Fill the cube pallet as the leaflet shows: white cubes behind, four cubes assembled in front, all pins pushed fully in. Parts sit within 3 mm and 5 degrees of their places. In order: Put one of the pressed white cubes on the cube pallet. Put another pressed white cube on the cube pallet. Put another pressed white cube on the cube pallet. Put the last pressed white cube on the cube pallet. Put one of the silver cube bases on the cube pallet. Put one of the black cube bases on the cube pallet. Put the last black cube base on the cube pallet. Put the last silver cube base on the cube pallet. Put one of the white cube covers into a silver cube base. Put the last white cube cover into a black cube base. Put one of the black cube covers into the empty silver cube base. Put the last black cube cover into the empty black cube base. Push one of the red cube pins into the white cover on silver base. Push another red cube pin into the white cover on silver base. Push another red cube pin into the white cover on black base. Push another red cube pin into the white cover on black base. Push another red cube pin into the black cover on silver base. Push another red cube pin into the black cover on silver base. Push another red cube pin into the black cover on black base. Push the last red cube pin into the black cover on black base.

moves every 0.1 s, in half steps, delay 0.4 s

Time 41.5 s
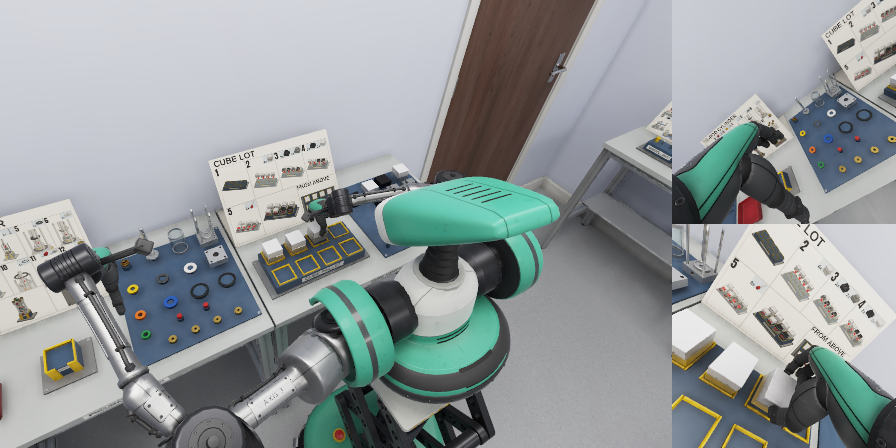C546 R499729467500600500450500587028t515517624i515576625m507545563r490542556l478541551e594682465 L397670362501600499551499414096t515512623i521394624m504394625r487393622l472396602e464649285

hold
hold
hold
R501500498t501511498i501489498
Rt500501500i500500501
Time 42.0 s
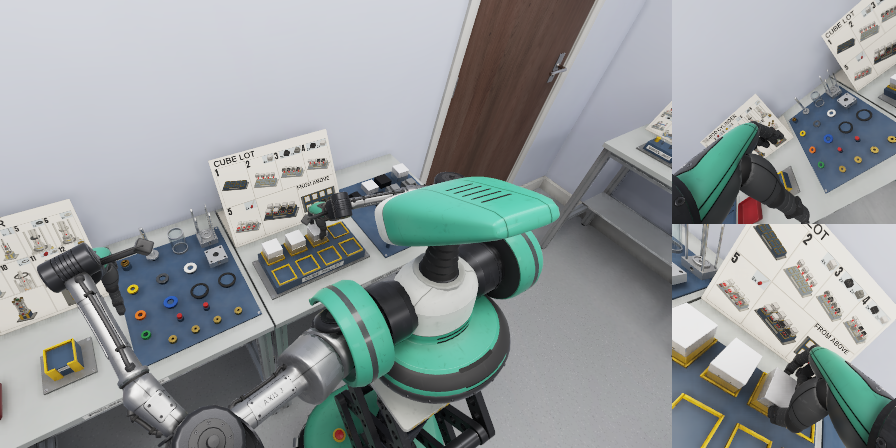C546 R499732467501600500450500587028t515517624i515576625m507545563r490542556l478541551e594683464 L397670362501600499551499414096t515512623i521394624m504394625r487393622l472396602e464649285

Rt500499500i500501500
Rt500498500i500501500
R500500500t500498500i500501499
Rt500497500i500502500
Rt500494500i500506500m500499504r500500503l500500502
Rt500495500i500505500m500499507r500499504l500499503
Rt500497500m500498507r500497505l501498506
Rm500500506r500499506
Rm500500504l500500503
Rm500501503r500501503l500500502
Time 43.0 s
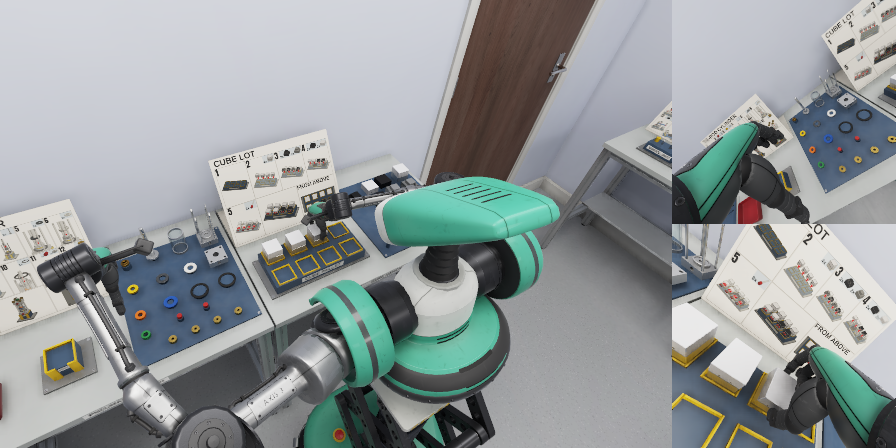C546 R499732467501600500450500587035t515512624i515581626m507544564r490542557l478541551e594684464 L397670362501600499551499414096t515512623i521394624m504394625r487393622l472396602e464649285

R500484500r500500502l500500502e499486502
R502458501
R514444514m500500501r500500501
R533448540
R550468562
